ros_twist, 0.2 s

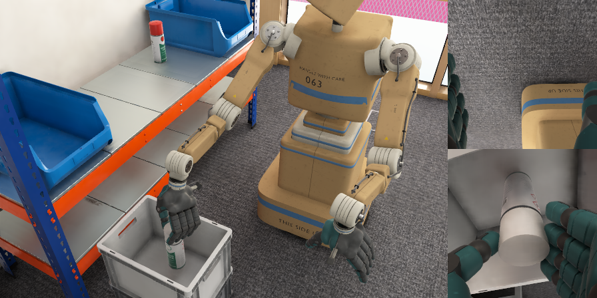R 773 -311 427, 27 -2 -96, 27 96 5, 53, tips 0 -40 179, 43 39 183, 14 39 183, -14 39 183, -43 38 183. L 626 242 457, -22 0 -98, 0 -100 0, 156, tips 0 97 180, 43 -93 183, 14 -93 183, -14 -93 183, -43 -93 183. Camera 1519 347 1539, -68 -40 -61, -49 87 -2

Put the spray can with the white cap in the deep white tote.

right_twist: {linear: {x: -0.001, y: 0.000, z: -0.167}, angular: {x: 0.00, y: -0.01, z: 0.02}}
right_gripper: {position: 0.038}
right_thumb: {thumb_x: 0.000, thumb_y: 0.000, thumb_z: 0.000}
right_index: {index_x: 0.000, index_y: 0.000, index_z: 0.000}
right_middle: {middle_x: 0.000, middle_y: 0.000, middle_z: 0.000}
right_ring: {ring_x: 0.000, ring_y: 0.000, ring_z: 0.000}
right_little: {little_x: 0.000, little_y: 0.000, little_z: 0.000}
left_twist: {linear: {x: 0.000, y: 0.000, z: 0.000}, angular: {x: 0.00, y: 0.00, z: 0.00}}
left_gripper: {position: 0.156}
left_thumb: {thumb_x: 0.000, thumb_y: 0.000, thumb_z: 0.000}
left_index: {index_x: 0.000, index_y: 0.000, index_z: 0.000}
left_middle: {middle_x: 0.000, middle_y: 0.000, middle_z: 0.000}
left_ring: {ring_x: 0.000, ring_y: 0.000, ring_z: 0.000}
left_little: {little_x: 0.000, little_y: 0.000, little_z: 0.000}
